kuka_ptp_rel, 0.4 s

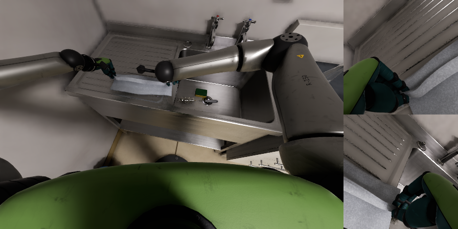R joints 88 16 -104 104 44 -87 108, 536 4 336, 7 -1 -100, 97 -21 7, 0, tips 16 39 125, 22 54 126, 6 54 126, -13 47 121, -28 49 109. L joints 98 63 -117 101 60 -35 44, 597 319 334, 7 -1 -100, -98 20 -7, 0, tips 14 -39 125, 22 -53 126, 2 -52 126, -13 -47 122, -28 -49 109. Camera 112 -1 813, 44 -1 -90, -2 -100 0

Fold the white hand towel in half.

R: PTP_REL {A1 -0.34, A2 -0.08, A3 -0.21, A4 0.51, A5 -0.40, A6 -0.34, A7 0.62}
R: GRIP(0.0)
L: PTP_REL {A1 -0.30, A2 0.39, A3 -0.07, A4 0.52, A5 -0.49, A6 -0.04, A7 0.39}
